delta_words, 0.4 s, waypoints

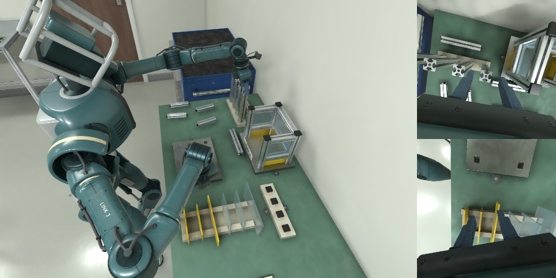R -34 712 441, -4 99 11, 85 -3 52, 43. L 172 629 927, 24 97 5, 20 1 -98, 50. Base. Camera 857, 0 73 69, 100 0 0

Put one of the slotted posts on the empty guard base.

R left 3 down 48 near 49 tipaway 1 cw 20 tipleft 2 close 10 L right 0 B500500500
